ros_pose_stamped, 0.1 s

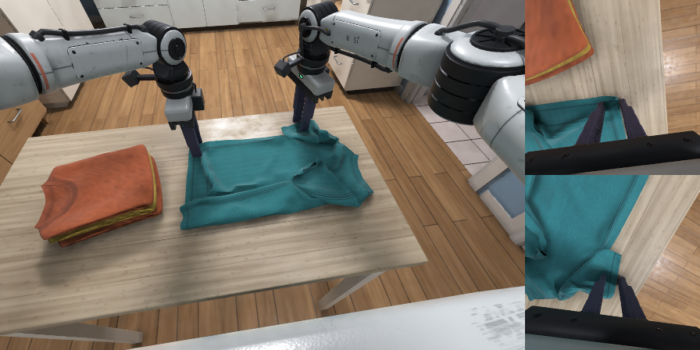R 644 -189 815, 3 0 -100, 94 33 3, 28. L 592 100 815, 0 0 -100, 100 -1 0, 34. Base. Head -8 54. Camera 142 -10 1278, 58 -8 -81, -14 -99 0
right_pose: {position: {x: 0.6442, y: -0.1892, z: 0.8153}, orientation: {x: 0.580, y: 0.814, z: 0.009, w: 0.015}}
right_gripper: {position: 0.0282}
left_pose: {position: {x: 0.5919, y: 0.1000, z: 0.8153}, orientation: {x: 0.709, y: 0.705, z: -0.001, w: 0.002}}
left_gripper: {position: 0.0344}
base: {forward: 0.0000, left: 0.0000, turn_left: 0.000}
head: {pan: -0.138, tilt: 0.942}

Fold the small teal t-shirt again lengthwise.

right_pose: {position: {x: 0.6431, y: -0.1890, z: 0.8118}, orientation: {x: 0.583, y: 0.812, z: 0.009, w: 0.015}}
right_gripper: {position: 0.0232}
left_pose: {position: {x: 0.5891, y: 0.0994, z: 0.8143}, orientation: {x: 0.710, y: 0.705, z: -0.001, w: 0.002}}
left_gripper: {position: 0.0274}
base: {forward: -0.0002, left: 0.0000, turn_left: 0.000}
